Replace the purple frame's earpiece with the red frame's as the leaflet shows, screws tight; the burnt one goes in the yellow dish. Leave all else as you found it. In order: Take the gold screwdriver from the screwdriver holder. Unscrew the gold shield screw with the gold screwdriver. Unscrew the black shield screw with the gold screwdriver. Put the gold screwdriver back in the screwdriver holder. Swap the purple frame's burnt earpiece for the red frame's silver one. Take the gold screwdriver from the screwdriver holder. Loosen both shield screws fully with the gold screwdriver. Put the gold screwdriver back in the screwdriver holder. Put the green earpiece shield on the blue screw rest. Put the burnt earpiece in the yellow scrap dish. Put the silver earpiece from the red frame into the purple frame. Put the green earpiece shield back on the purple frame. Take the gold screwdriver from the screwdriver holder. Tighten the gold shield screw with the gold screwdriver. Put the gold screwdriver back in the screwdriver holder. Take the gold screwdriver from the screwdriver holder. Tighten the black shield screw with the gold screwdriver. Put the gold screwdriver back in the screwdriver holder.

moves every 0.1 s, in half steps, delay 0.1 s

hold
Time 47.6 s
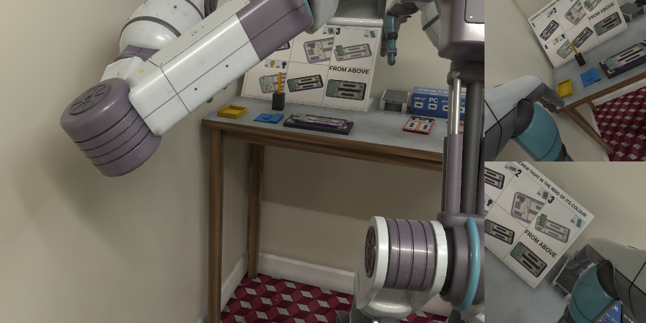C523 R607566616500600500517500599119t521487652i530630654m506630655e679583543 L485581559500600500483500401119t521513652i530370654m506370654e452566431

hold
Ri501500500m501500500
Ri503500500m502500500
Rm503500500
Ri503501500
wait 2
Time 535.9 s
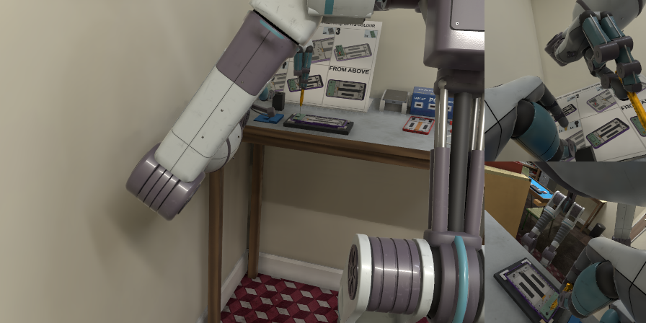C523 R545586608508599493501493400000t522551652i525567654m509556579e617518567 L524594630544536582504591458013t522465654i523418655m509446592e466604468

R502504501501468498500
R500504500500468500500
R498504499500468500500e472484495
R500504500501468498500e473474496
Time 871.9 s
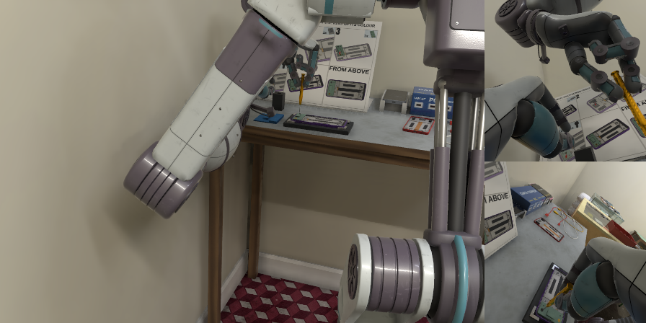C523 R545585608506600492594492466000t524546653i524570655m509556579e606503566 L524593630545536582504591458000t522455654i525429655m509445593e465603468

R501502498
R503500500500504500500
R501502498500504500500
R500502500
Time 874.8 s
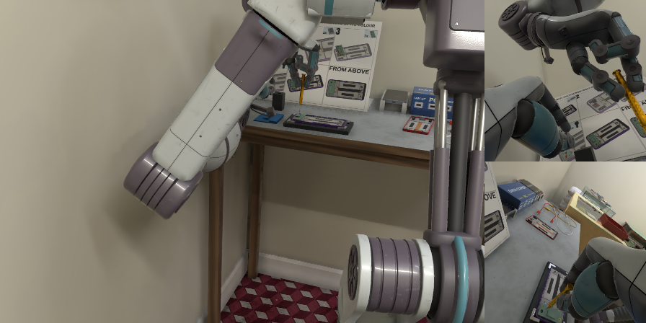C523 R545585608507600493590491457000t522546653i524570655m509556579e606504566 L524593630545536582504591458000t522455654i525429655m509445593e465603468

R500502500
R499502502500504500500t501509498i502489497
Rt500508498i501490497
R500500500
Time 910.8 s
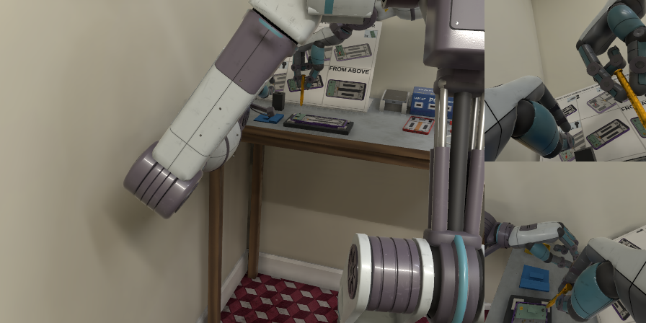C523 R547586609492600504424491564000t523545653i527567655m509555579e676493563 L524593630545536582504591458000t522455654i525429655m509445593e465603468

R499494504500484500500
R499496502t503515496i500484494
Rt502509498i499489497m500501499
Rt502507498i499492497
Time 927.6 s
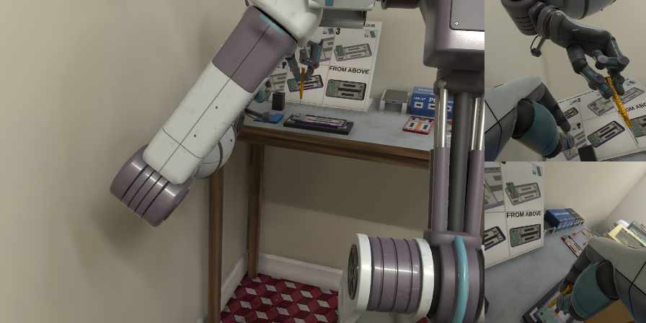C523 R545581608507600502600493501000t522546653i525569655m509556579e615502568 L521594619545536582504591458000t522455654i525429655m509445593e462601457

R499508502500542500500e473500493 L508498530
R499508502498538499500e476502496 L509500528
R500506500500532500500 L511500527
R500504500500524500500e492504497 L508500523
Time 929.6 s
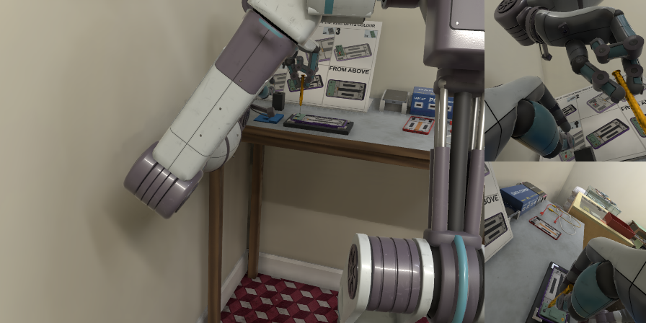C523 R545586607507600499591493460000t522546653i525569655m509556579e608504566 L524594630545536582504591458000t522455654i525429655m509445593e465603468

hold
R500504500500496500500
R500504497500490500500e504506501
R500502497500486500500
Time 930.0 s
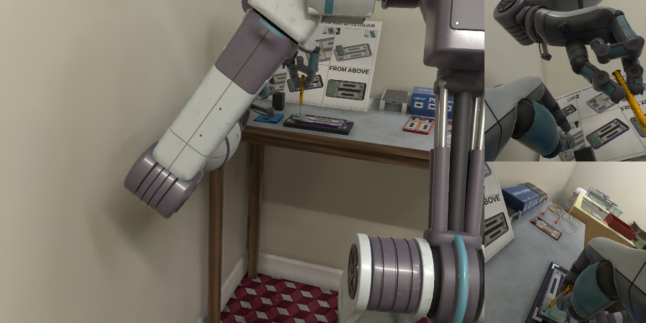C523 R545586607507600499592493461000t522546653i525569655m509556579e608504566 L524594630545536582504591458000t522455654i525429655m509445593e465603468

R500502497500482500500e510504502 L500500500
R501504498500478500500
R501504498500476500500e515508503
R501504498500474500500e517510504
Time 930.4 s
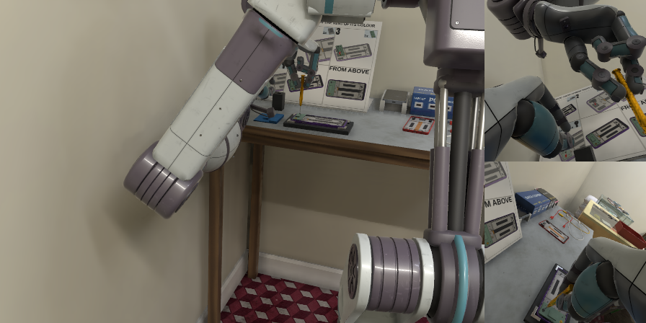C523 R545586607507600500596493474000t522546653i525569655m509556579e610504567 L524594630545536582504591458000t522455654i525429655m509445593e465603468

R501504498500474500500e517508504
R502502501500474500500e517508504
R502502501500476500500e518508503
R501504498500476500500e518510503
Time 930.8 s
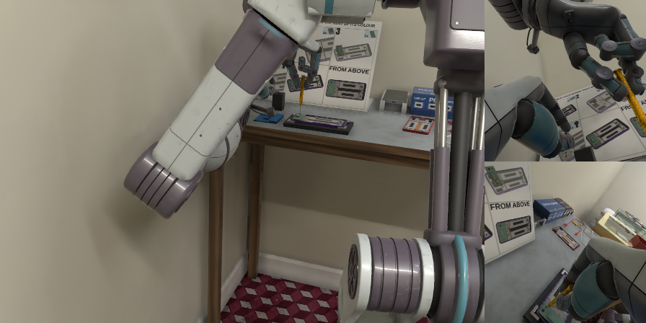C523 R545586607507600501599493492000t522546653i525569655m509556579e614505567 L524593630545536582504591458000t522455654i525429655m509445593e465603468

R498504499500474500500e518510503
R500504500500474500500e519514504
R500504500500474500500e522516503
R500504500502476501500e522514503
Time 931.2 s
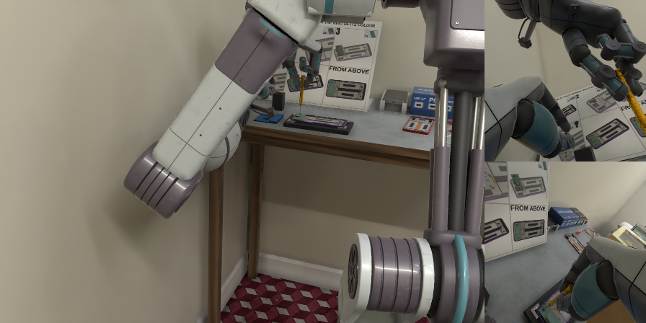C523 R546586607507600502599493511000t522546653i525569655m509556579e617507568 L524594630545536582504591458000t522455654i525429655m509445593e465603468

R500504500502476501500
R503504500500474500500e523510502
R502504501500474500500e525520503
R500504500500476500500
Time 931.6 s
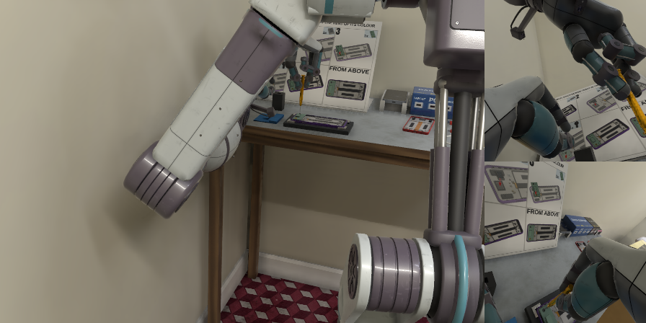C523 R546586607506600504595493529000t522546653i525569655m509556579e622509568 L524593630545536582504591458000t522455654i525429655m509445593e465603468

R500504500500476500500e525514503
R500502500500476500500e527524499
R502502501500478500500
R500502503500484500500
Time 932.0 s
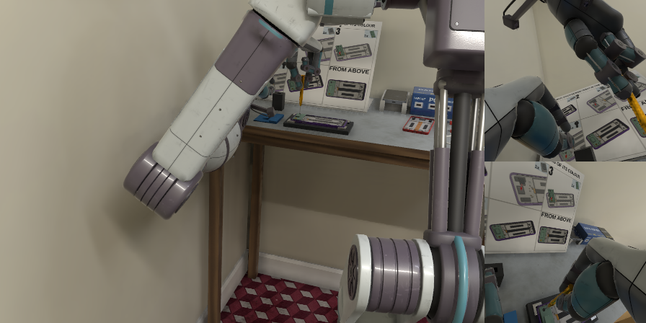C523 R546586607505600505588493546000t522546653i525569655m509556579e627513569 L524594630545536582504591458000t522455654i525429655m509445593e465603468

R499502502500490500500
R498502499500494500500
R500502500
hold
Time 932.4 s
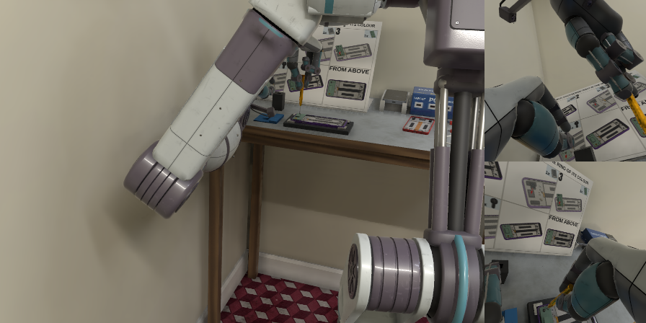C523 R546586607505600505584493554000t522546653i525569655m509556579e629512569 L524594630545536582504591458000t522455654i525429655m509445593e465603468

hold
hold
R500502500500496500500
R501502498500492500500
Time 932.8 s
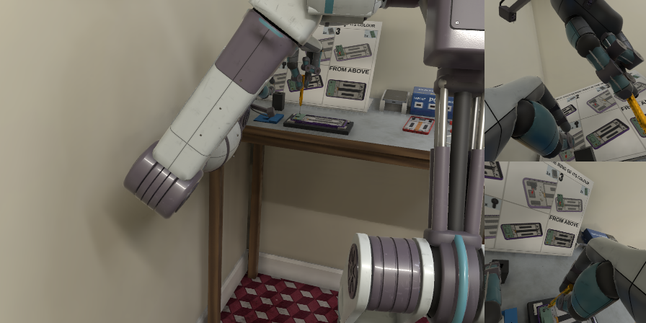C523 R546586607505600505584493554000t522546653i525569655m509556579e630511569 L524594630545536582504591458000t522455654i525429655m509445593e465603468

R503502500500486500500e520516499
R502502501499482502500e526530498
R502502501499480502500
R502502501502478501500e526502501
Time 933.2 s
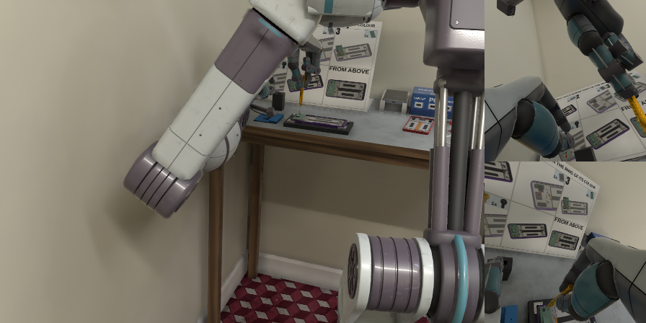C523 R546586607504600505578493562000t523546653i525569655m509556579e633514569 L524594630545536582504591458000t522455654i525429655m509445593e465603468

R502502501502476501500e529512501
R502502501500474500500e531524497
R502502501500474500500
R502504501500476500500
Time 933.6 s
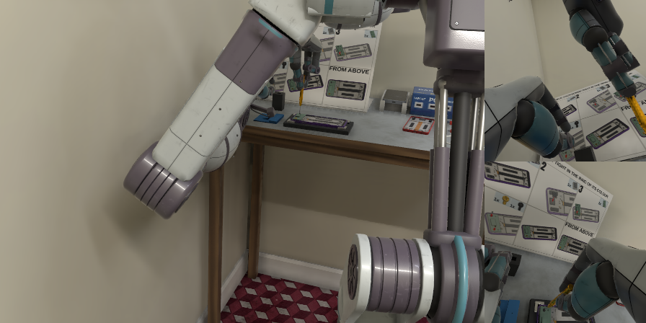C523 R546586607503600506566493575000t523546653i525569655m509556579e638516569 L524594630545536582504591458000t522455654i525429655m509445593e465603468

R500502500500476500500
R500502500500476500500e526476501
R502502501499476502500
R502502501499476502500
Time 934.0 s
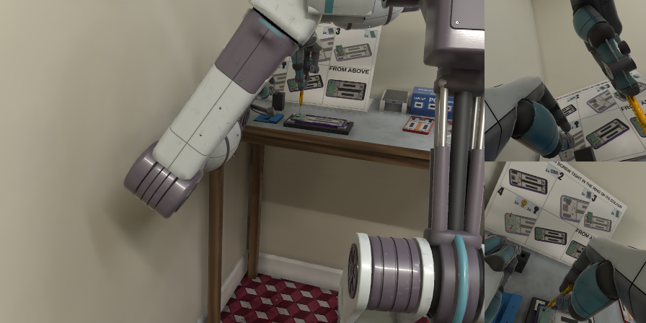C523 R546586608502600507549493587000t523546653i525569655m509556579e645512569 L524594630545536582504591458000t522455654i525429655m509445593e465603468

R503504502502476501500
R502504501502476501500
R502502501499476502500
R502502501499476502500
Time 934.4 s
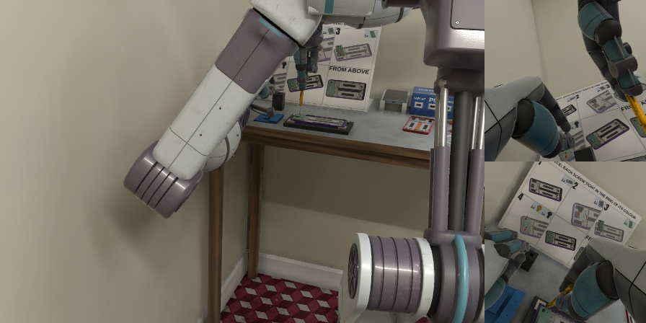C523 R546586608501600508535493593000t523546653i525569655m509556579e649510569 L524593630545536582504591458000t522455654i525429655m509445593e465603468

R500502503499476502500e532508496
R500502503500476500500
R502502501500476500500
R502502501500476500500
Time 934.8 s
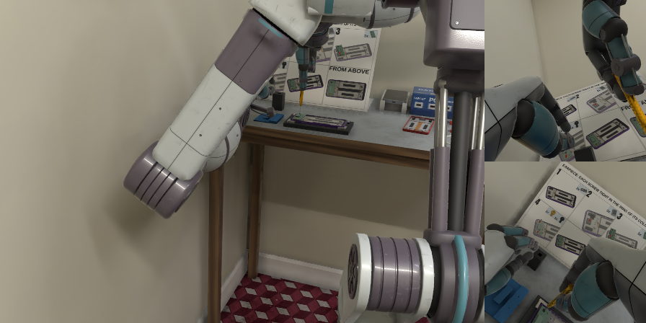C523 R547586608499600507518493598000t523546653i525569655m509556579e655510568 L524594630545536582504591458000t522455654i525429655m509445593e465603468

R500502503499476502500
R500502503499476502500
R502502501499476502500
R502502501500476500500
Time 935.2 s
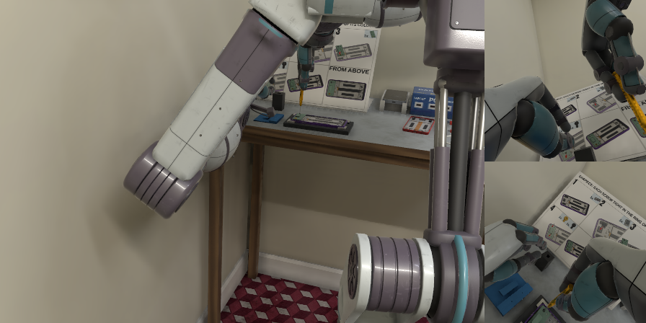C523 R546586608498600507499493600000t523546653i525569655m509556579e661508567 L524594630545536582504591458000t522455654i525429655m509445593e465603468

R502502501500474500500
R500502503499474502500
R502502504499476502500
R502502501500476503500
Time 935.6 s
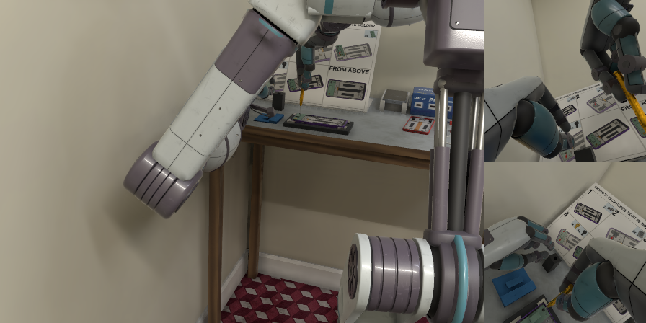C523 R547586608497600506478494597000t523546653i525569655m509556579e667507566 L524594630545536582504591458000t522455654i525429655m509445593e465603468

R502502501500476503500
R500502503499476502500
R499502502500476500500
R500504503500476500500
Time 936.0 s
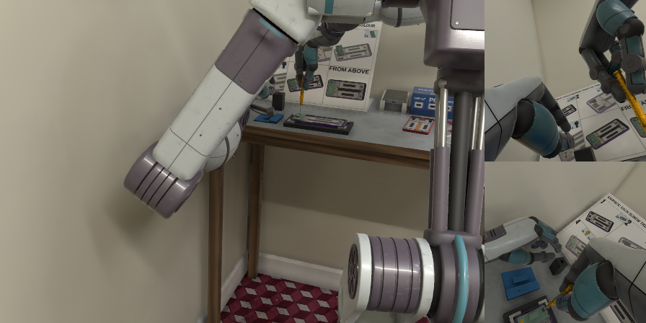C523 R547586609495600506463493593000t523546653i525569655m509556579e671506565 L524594630545536582504591458000t522455654i525429655m509445593e465603468

R502504501499476502500
R502502501499476502500
R500502503499476502500
R499504504500476500500
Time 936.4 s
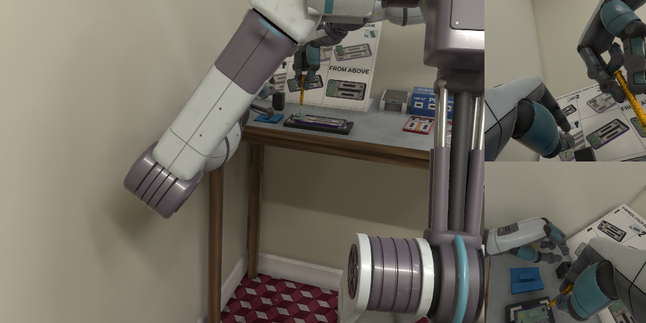C523 R547586609494600505447493585000t523546653i525569655m509556579e674504564 L524594630545536582504591458000t522455654i525429655m509445593e465603468

R500502503500476500500
R499500502499476502500
R500500503499476502500
R500498503500476500500
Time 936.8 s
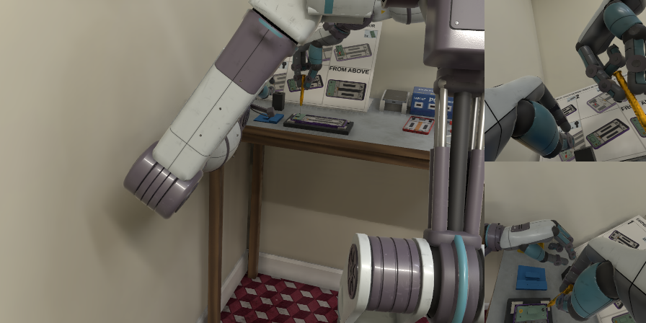C523 R547586609494600504433493573000t523546653i525569655m509556579e676501563 L524594630545536582504591458000t522455654i525429655m509445593e465603468

R499496502500476500500
R498496499497476500500e493462500
R498496499497478500500
R499494502500480500500e493472500
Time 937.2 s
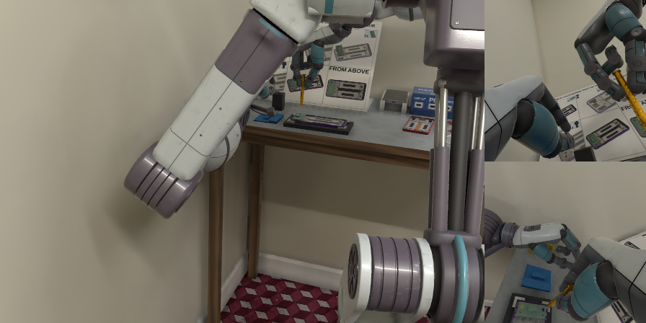C523 R547586609493600502420493560000t523546653i525569655m509556579e676496563 L524594630545536582504591458000t522455654i525429655m509445593e465603468

R498498499500484500500
R500496500499490502500
hold
hold
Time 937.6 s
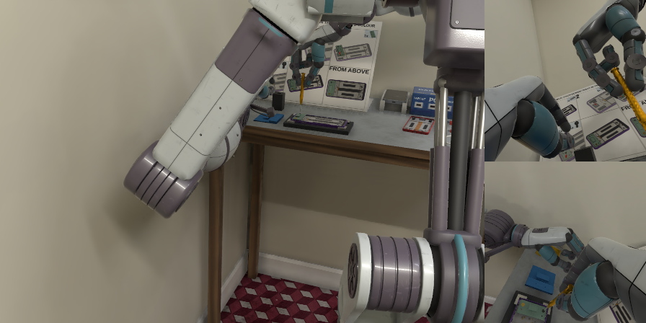C523 R546585609493600502414493550000t523546653i525569655m509556579e675492563 L524594630545536582504591458000t522455654i525429655m509445593e465603468

hold
R500496500500506500500 L498500496
R500494500500512500500 L496502492
R500492500500520500500e497494500 L496502488
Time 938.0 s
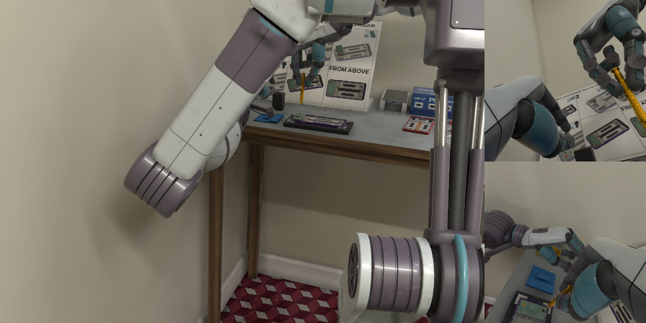C523 R546584609492600501414493551000t523546653i525569655m509556579e675492563 L524594630545536582504591458000t522455654i525429655m509445593e465603468

R501494498501526498500 L496500488
R499496494501534498500 L495498487
R497500493500542500500 L495500487
R496500492500546500500 L496502485
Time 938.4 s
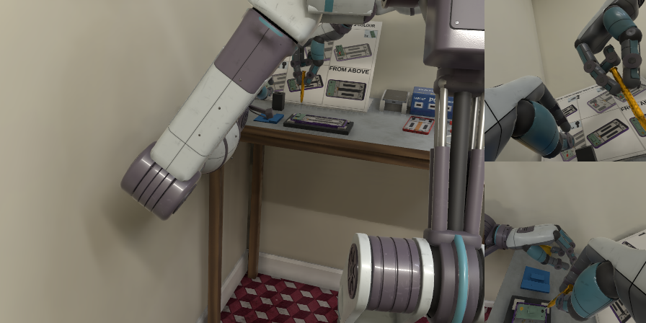C523 R546583609493600503426493567000t523546653i525569655m509556579e675493563 L523594627545536582504591458000t522455654i525429655m509445593e464602465

R497500491501550498500 L495502487
R496500488501550498500 L493502485
R493500485501550498500 L493502485
R493502483501550498500 L496502488
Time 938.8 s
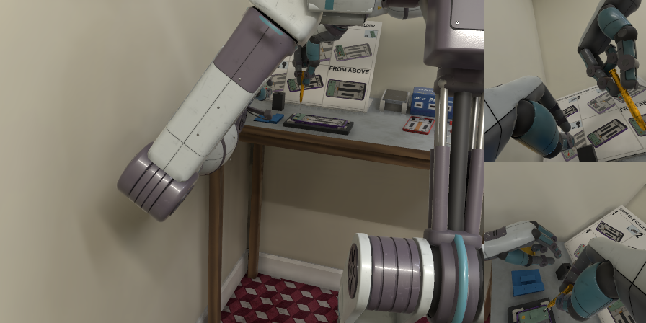C523 R546583607494600504454493589000t523546653i525569655m509556579e672499564 L522594624545536582504591458000t522455654i525429655m509445593e463602462

R493500483501552498500 L499500492
R493502483500552497500 L499500494
R493502483500550497500
R492502480500550497500
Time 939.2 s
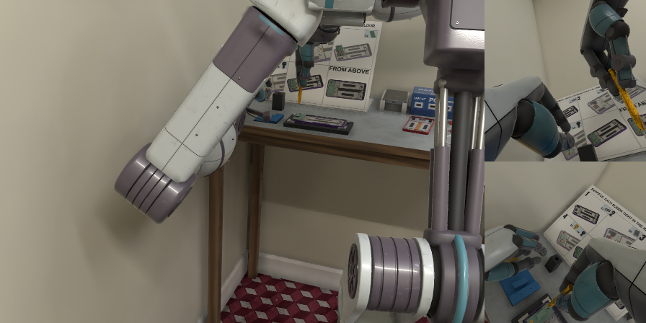C523 R545583604496600506490494599000t523546653i525569655m509556579e663503567 L521594622545536582504591458000t522455654i525429655m509445593e463601460

R492500480500552497500
R491500481501552496500
R493502483501550496500
R491502484500550497500e440548502
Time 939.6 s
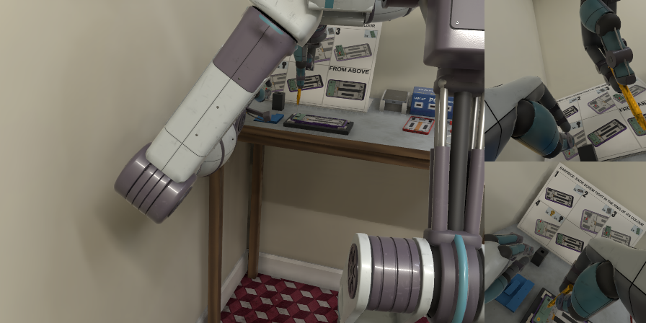C523 R544583600498600507528494596000t523546653i525569655m509556579e650506569 L521594622545536582504591458000t522455654i525429655m509445593e463601460

R493500485500550497500e442564499
R496502488498552496500
R495502489500550497500
R493502493500548497500e444496500
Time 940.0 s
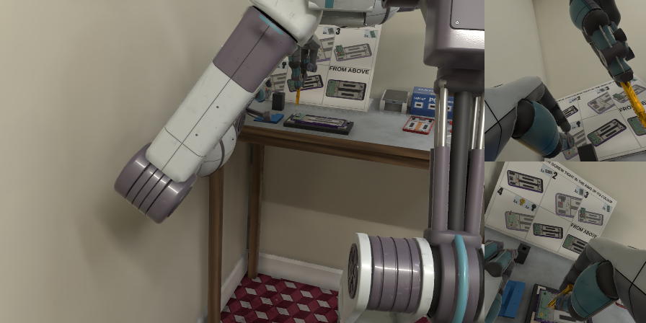C523 R543583597501600507561494579000t523546653i525569655m509556579e638517569 L521594622545536582504591458000t522455654i525429655m509445593e463601460

R495504494500544497500e444462503
R497502498500538497500e453454501
R497504498498532499500e462466498
R498504499498524499500e472478498
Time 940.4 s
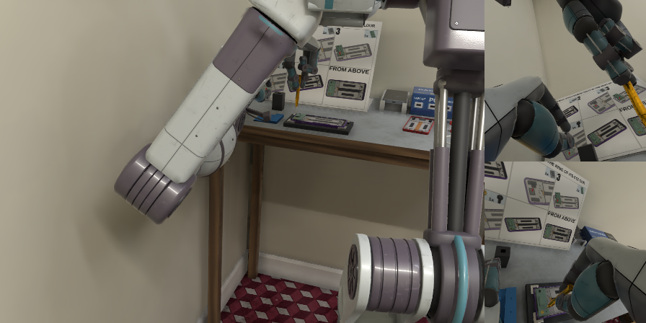C523 R542584596504600506583493555000t523546653i525569655m509556579e628512569 L521594622545536582504591458000t522455654i525429655m509445593e463601460

R500504500498516499500t503518494i502482493e483488500
hold
hold
hold
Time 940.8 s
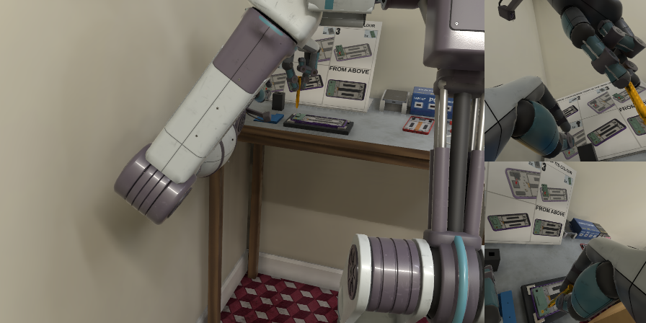C523 R542584596505600505590493544000t523546653i524569655m509556579e624509569 L521594622545536582504591458000t522455654i525429655m509445593e463602460

hold
hold
hold
R500504500
R500508500500498500500
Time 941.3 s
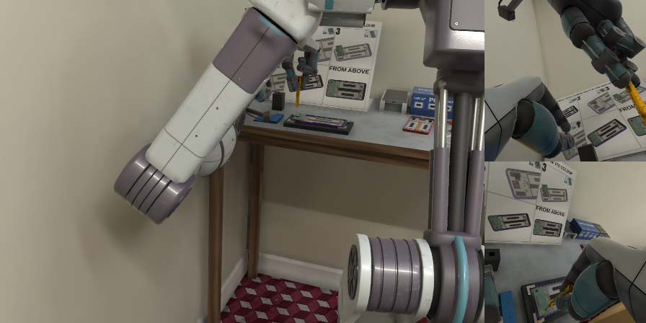C523 R542584596505600505590493544000t523546653i524569655m509556579e624509569 L521594622545536582504591458000t522455654i525429655m509445593e463602460

hold
R499504502500496500500
R499504502
R500504500500496500500
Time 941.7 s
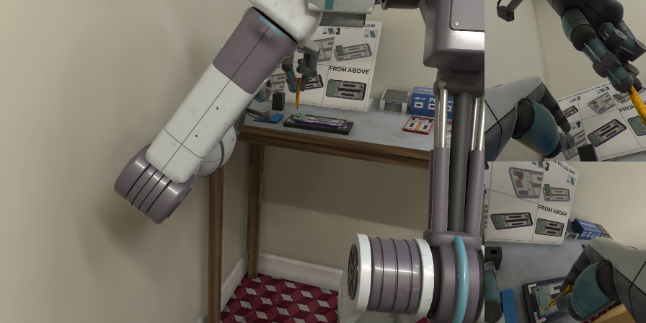C523 R542586596505600505589493546000t523546653i524569655m509556579e624510569 L521594622545536582504591458000t522455654i525429655m509445593e463602460

R500504500
R500504500500498500500e506516499
hold
hold
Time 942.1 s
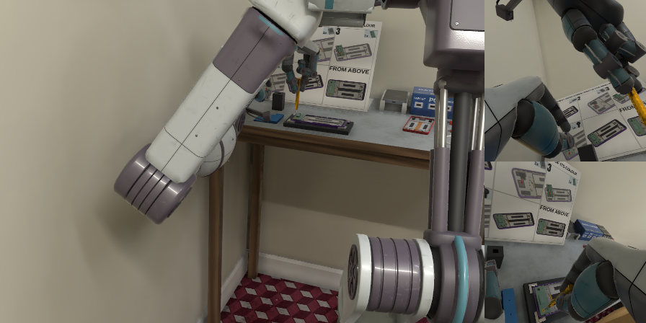C523 R542586596505600505588493548000t523546653i524569655m509556579e624511569 L521594622545536582504591458000t522455654i525429655m509445593e463601460

hold
hold
R500504500500496500500
R500504500500490500500t502518494
R502504501500486500500
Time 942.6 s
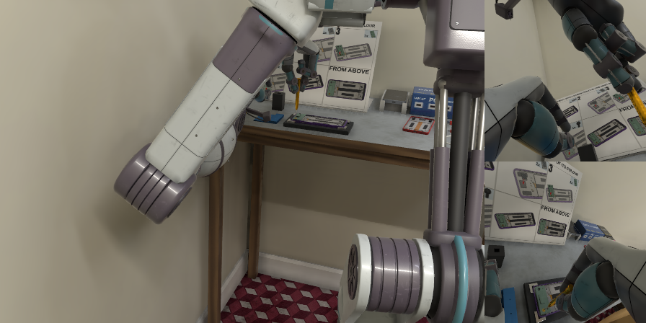C523 R542586596505600505587493549000t523546653i524569655m509556579e625511569 L521594622545536582504591458000t522455654i525429655m509445593e463601460

R502504501500482500500e519512501
R502504501500478500500e524528500
R502504501499476502500
R502506501499476502500e527516499
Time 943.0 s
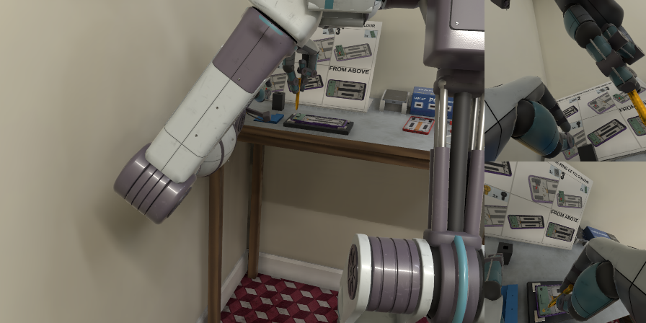C523 R542586596504600506577493563000t522546653i524569655m509556579e630513569 L521594622545536582504591458000t522455654i525429655m509445593e463601460

R503506500500476500500e528526498
R503504500500476500500
R500506500500474500500e526502501
R502506501500474500500e529514501
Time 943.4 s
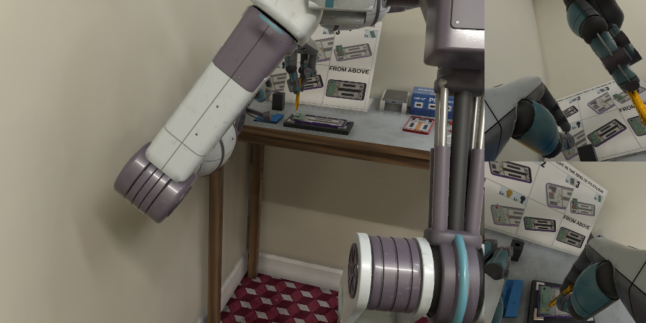C523 R542586596503600506566493574000t522546653i524569655m509556579e634515569 L521594622545536582504591458000t522455654i525429655m509445593e463601460

R502506501500476500500e531526497
R502506501500476500500
R502506501499476502500
R502506501499476502500
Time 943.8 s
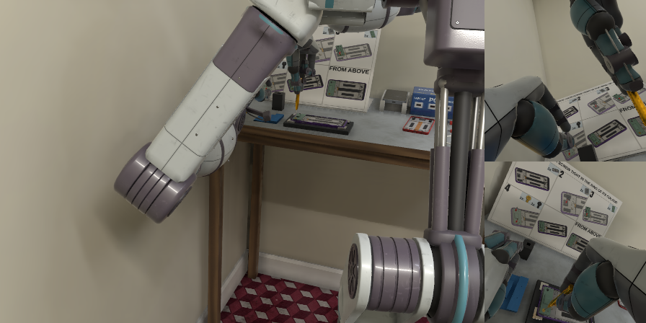C523 R542586596502600507552493585000t522546653i524569655m509556579e639517569 L521594622545536582504591458000t522455654i525429655m509445593e463601460

R502504501500474500500e526476501
R502504501500474500500
R502506501500476500500
R503506502499476502500
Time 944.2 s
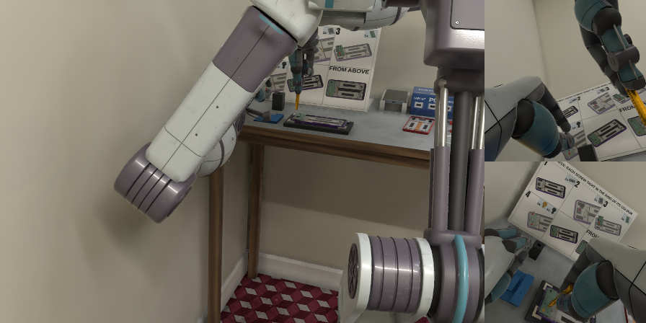C523 R542586596501600507535493593000t522546653i524569655m509556579e645513569 L521594622545536582504591458000t522455654i525429655m509445593e463601460

R503506502499476502500
R500506503499476502500
R500504503500474500500
R500506503500474500500e532508496
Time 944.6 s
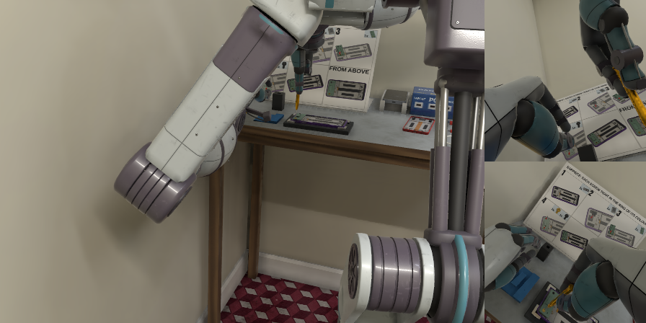C523 R542586597499600507518493598000t522546653i524569655m509556579e650510569 L521594622545536582504591458000t522455654i525429655m509445593e463601460

R502506501499476502500
R503504502499476502500
R502504501500474500500
R502504501500474500500
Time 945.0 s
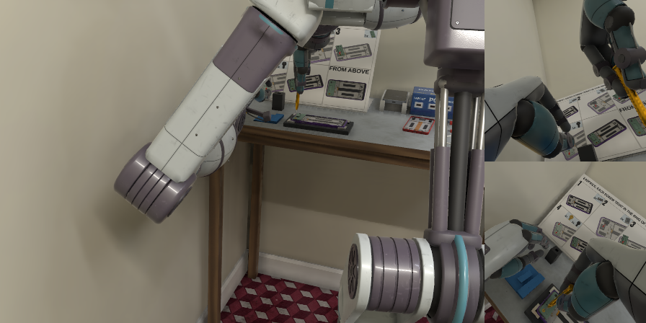C523 R542586597498600507499493600000t522546653i524569655m509556579e656510568 L521594622545536582504591458000t522455654i525429655m509445593e463601460

R502504501499476502500
R502504501499476502500
R503504502499476502500
R502504501500476500500
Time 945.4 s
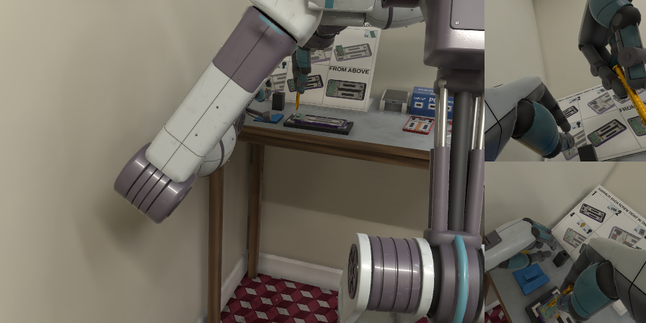C523 R543586597497600506481493598000t522546653i524569655m509556579e662508567 L521594622545536582504591458000t522455654i525429655m509445593e463601460

R500504503500474500500
R499504502499474502500
R500504503499476502500
R500504503499476502500
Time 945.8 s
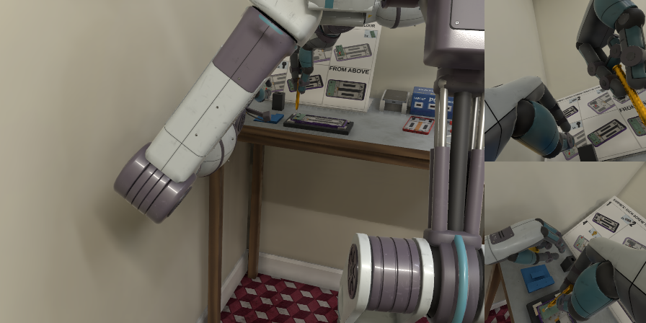C523 R542586597496600505463494593000t522546653i524569655m509556579e667506566 L521594622545536582504591458000t522455654i525429655m509445593e463601460

R499502504499476502500
R500502503500476500500
R500500503500474500500
R500498503499474502500
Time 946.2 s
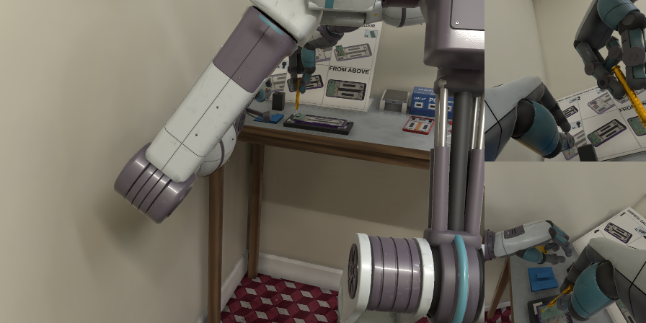C523 R542586598495600505447493585000t522546653i524569655m509556579e671505565 L521594622545536582504591458000t522455654i525429655m509445593e463601460

R500496503500476503500
R499496502500478503500
R497496500500480500500
R498496499498486499500
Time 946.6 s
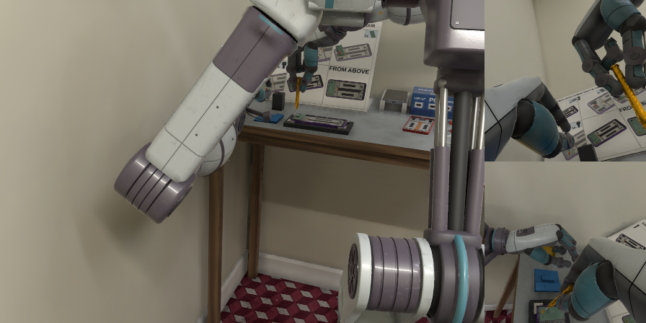C523 R542585598494600504433493574000t522546653i524569655m509556579e674502564 L521594622545536582504591458000t522455654i525429655m509445593e463601460

R500498500499490502500
R500500500499494502500
hold
hold
